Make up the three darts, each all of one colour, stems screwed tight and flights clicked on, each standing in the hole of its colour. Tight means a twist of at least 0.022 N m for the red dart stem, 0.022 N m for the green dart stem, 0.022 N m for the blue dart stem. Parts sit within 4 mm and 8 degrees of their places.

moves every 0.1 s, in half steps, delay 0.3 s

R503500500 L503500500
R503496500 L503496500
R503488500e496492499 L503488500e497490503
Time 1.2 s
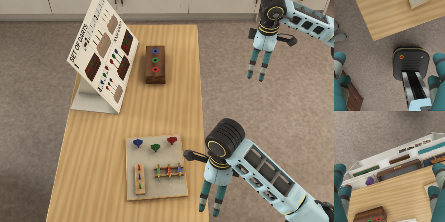C551 R576732486501600503462503408112t519434631i519566631m481566631r481434631e639713479 L526732371501600498534501594112t519566631i519434631m481434631r481566631e586716337

R503476500e497478500 L503476500e497478503
R503464500e499462502 L503462500e499462502
R503450500e496454499 L503450500e499454504
R503440500e489450494 L503438500e497448510
R503432500e488446483 L503432500e499444517
R503438500e492446488 L503438500e498446512
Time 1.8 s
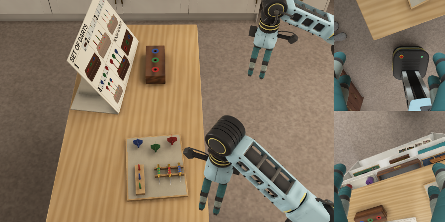C551 R576728487501600503462503408112t519434631i519566631m481566631r481434631e639709479 L526729371501600498534501594112t519566631i519434631m481434631r481566631e586713337

R504442498e495448493 L503444500e498448506
R504446498e496450499 L503448500e497450503
R503446500e495450496 L503446500e499448504
R503446500e494450495 L503444500e501448506
R503448500e496452502 L503448500e497450503
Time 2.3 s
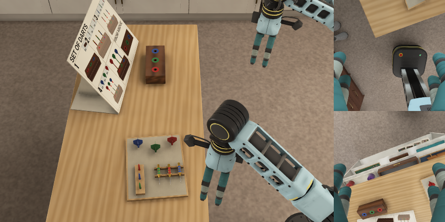C551 R576715487501600503462503408112t519434631i519566631m481566631r481434631e638697477 L526716371501600498534501594112t519566631i519434631m481434631r481566631e586701339

R503448500e496450502 L503448500e496450502
R503448500e497450503 L503448500e497450500
R503446500e495448496 L503444500e499446504
R503446500e496448499 L503444500e499448504
R504444498e496448499 L504444498e497448503
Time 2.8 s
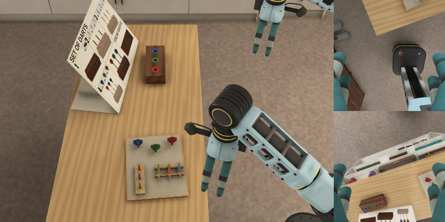C551 R576703487501600503462503408112t519434631i519566631m481566631r481434631e638686477 L526704371501600498534501594112t519566631i519434631m481434631r481566631e586689339

R504446498e497450503 L504448498e497450500
R503448500e496450502 L503448500e496450502
R503448500e494450501 L503446500e497450503
R503450500e496452505 L503448500e497450500
R503458500e503450512 L503458500e498450493
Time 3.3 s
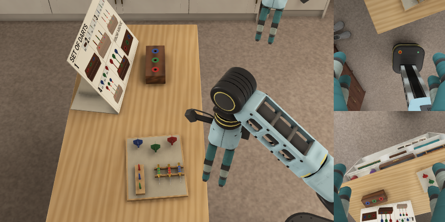C551 R576692486501600503462503408112t519434631i519566631m481566631r481434631e638674477 L526693371501600498534501594112t519566631i519434631m481434631r481566631e586677339

R503470500e504462511 L503470500e498462493
hold
L504492498
hold
hold
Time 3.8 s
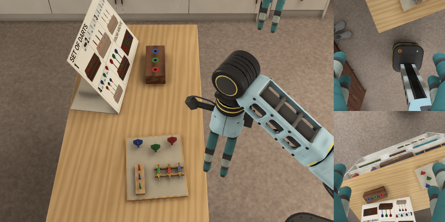C551 R576682486501600503462503408112t519434631i519566631m481566631r481434631e639662479 L526682371501600498534501594112t519566631i519434631m481434631r481566631e586665337

R506498499 L504498501
hold
hold
R503498500 B504500502
B513500504
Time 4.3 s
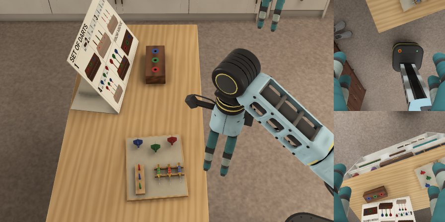C551 R576681487501600503462503408112t519434631i519566631m481566631r481434631e639662479 L526682371501600498534501594112t519566631i519434631m481434631r481566631e586665337

B524501508
B533501511
B541501514
B547501516
B551502517
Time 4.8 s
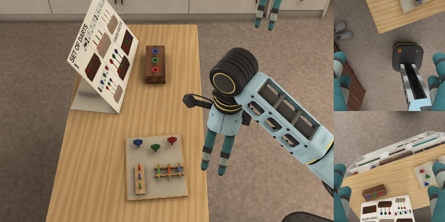C551 R569681487501600503463503407112t519434631i519566631m481566631r481434631e628662481 L521681371501600498533501595112t519566631i519434631m481434631r481566631e578666339

B552502518
B552502517
B550502517
B545502515
B538501513
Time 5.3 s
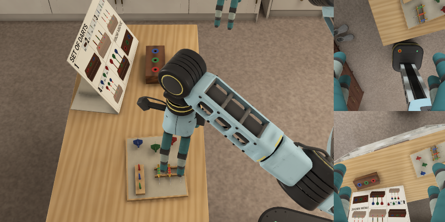C551 R538681489501600503469503405112t519434631i519566631m481566631r481434631e598662486 L497682370502600498527501596112t519566631i519434631m481434631r481566631e557665341

B530501510
B521500507
B510500504
hold
hold
